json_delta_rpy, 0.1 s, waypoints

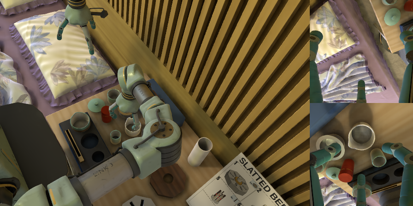R 491 41 868, 0 0 -100, -90 -44 0, 84, tips 0 -50 147, 44 26 147, -43 25 147. L 469 360 1023, 0 0 -100, 0 -100 0, 142, tips 0 82 147, 71 -41 147, -71 -41 147. Camera 182 -389 1741, 41 40 -82, 81 -57 13

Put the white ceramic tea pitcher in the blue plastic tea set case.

{"right": {"position": {"x": 17.6, "y": -13.1, "z": -61.8}, "rotation": {"roll": 0.0, "pitch": 0.0, "yaw": 0.9}, "grip": 0.60, "thumb": {"thumb_x": 0.0, "thumb_y": -0.4, "thumb_z": 0.0}, "index": {"index_x": 0.4, "index_y": 0.0, "index_z": -0.1}, "middle": {"middle_x": -0.1, "middle_y": 0.8, "middle_z": -0.1}}, "left": {"position": {"x": 0.6, "y": 0.3, "z": -0.8}, "rotation": {"roll": 0.0, "pitch": -0.1, "yaw": 0.0}}}
